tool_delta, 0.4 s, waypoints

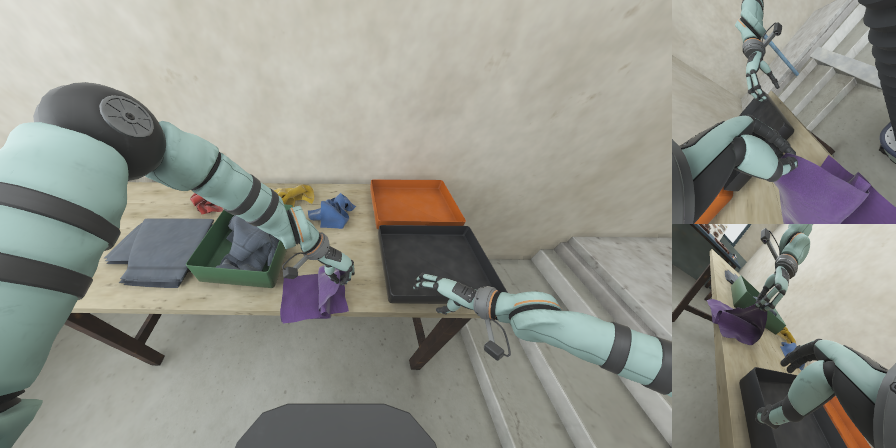R 228 516 266, -27 93 27, -65 -38 66, 61, tips 12 3 104, 18 77 105, 3 76 105. L 7 501 307, 0 100 0, -100 0 3, 0, tips 14 -35 103, 18 -46 105, 3 -45 104. Base. Head 0 40. Camera 1428, 0 70 71, 100 0 0

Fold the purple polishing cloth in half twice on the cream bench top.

R535519529490498504493t501504500i500496500m500498500 L485519502501500486500t500493497i500506498m500502499 B500500500
